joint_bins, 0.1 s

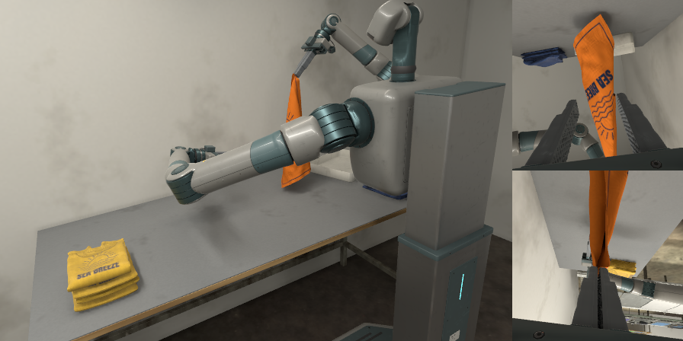R joints 94 28 -50 82 111 -93 -25, 638 -52 524, 1 70 -71, -100 2 1, 2. L joints 55 55 -57 78 148 -72 -88, 636 248 222, 0 -98 -21, 100 0 0, 55. Torso joints 722. Base. Camera -636 835 665, 84 -43 -34, -48 -87 -8

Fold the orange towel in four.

128 128 128 128 128 128 128 0 128 128 128 128 128 128 128 109 128 128 128 128
